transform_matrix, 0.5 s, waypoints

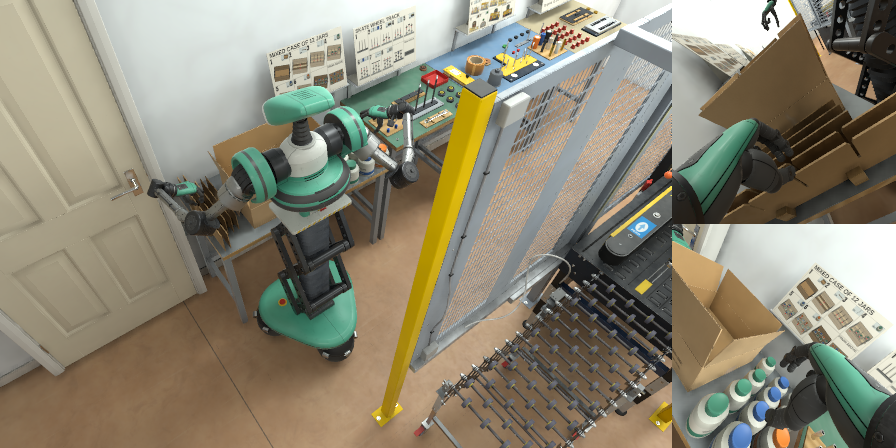R 209 -490 343, 31 15 -94, 85 39 35, 65, tips 15 7 124, 24 87 125, 6 87 125, -10 40 66, -21 39 60. L 413 324 159, 0 -23 -97, -1 97 -23, 12, tips 15 -33 124, 24 -61 126, 6 -60 125, -10 -40 66, -22 -39 60. Base. Camera -1105 673 1765, 51 -38 -78, -59 -81 1
right matrix: -0.420 0.852 0.313 0.209 0.908 0.392 0.151 -0.490 0.006 0.348 -0.938 0.343; gripper: 0.065; thumb: 0.015 0.007 0.124; index: 0.024 0.087 0.125; middle: 0.006 0.087 0.125; ring: -0.010 0.040 0.066; little: -0.021 0.039 0.060
left matrix: -1.000 -0.011 0.001 0.413 -0.011 0.973 -0.230 0.324 0.002 -0.230 -0.973 0.159; gripper: 0.012; thumb: 0.015 -0.033 0.124; index: 0.024 -0.061 0.126; middle: 0.006 -0.060 0.125; ring: -0.010 -0.040 0.066; little: -0.022 -0.039 0.060
base: 0.000 0.000 0.000

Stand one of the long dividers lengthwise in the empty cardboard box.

right matrix: -0.420 0.852 0.313 0.209 0.908 0.392 0.151 -0.490 0.006 0.347 -0.938 0.343; index: 0.024 0.086 0.125; middle: 0.006 0.088 0.125
left matrix: -1.000 -0.011 0.000 0.412 -0.011 0.973 -0.230 0.328 0.002 -0.230 -0.973 0.105; gripper: 0.013; index: 0.024 -0.060 0.125; middle: 0.006 -0.061 0.125; little: -0.021 -0.039 0.060
